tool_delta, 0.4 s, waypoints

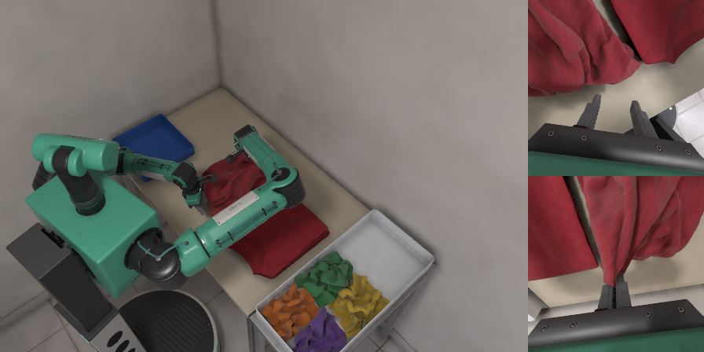R -24 1352 1109, 20 97 16, -64 0 77, 3. L -240 1421 957, 22 97 1, 0 1 -100, 48. Base. Camera 1543, 0 79 61, 100 0 0

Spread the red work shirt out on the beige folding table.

R500500500500500500497 L517510520495493529494 B500500500
